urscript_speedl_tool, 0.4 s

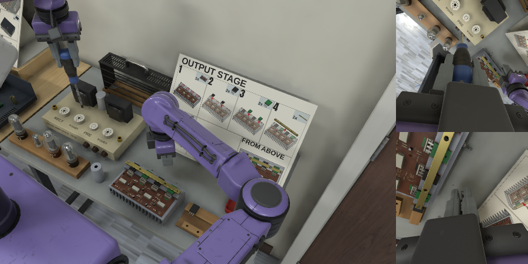R -54 816 588, 5 100 2, -14 -1 99, 8. L -301 566 704, 0 100 0, 99 0 12, 29. Base. Camera 1709, 3 76 65, 100 -4 0

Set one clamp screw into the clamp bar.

speedl(in_tool([0.035, -0.087, -0.025, -0.36, -0.88, -1.06]), a=5) # right
rq_move(254) # right
speedl(in_tool([0.000, 0.000, 0.000, 0.00, 0.00, 0.00]), a=5) # left
rq_move(255) # left
set_base([0.000, 0.000, 0.000])
